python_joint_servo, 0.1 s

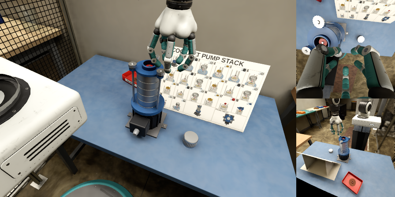R joints 24 10 125 0 45 108, 439 -168 343, 0 0 -100, -67 -74 0, 53, tips 0 -36 147, 33 -8 147, 19 28 147, -20 28 147, -33 -10 147. Torso joints 804. Base. Camera 34 -304 584, 66 33 -68, 48 -88 3
arm.servo_j([0.420, 0.176, 2.177, -0.001, 0.788, 1.887])
arm.gripper.move(0.053)
arm.move_thumb(0.000, -0.036, 0.147)
arm.move_index(0.033, -0.008, 0.147)
arm.move_middle(0.019, 0.028, 0.147)
arm.move_ring(-0.020, 0.028, 0.147)
arm.move_little(-0.033, -0.010, 0.147)
torso.move(0.804)
base.move(0.000, 0.000, 0.000)

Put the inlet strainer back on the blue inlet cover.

arm.servo_j([0.506, 0.232, 2.109, -0.002, 0.799, 1.444])
arm.gripper.move(0.074)
arm.move_thumb(0.000, -0.046, 0.147)
arm.move_index(0.044, -0.014, 0.147)
arm.move_middle(0.027, 0.037, 0.147)
arm.move_ring(-0.027, 0.037, 0.147)
arm.move_little(-0.044, -0.014, 0.147)
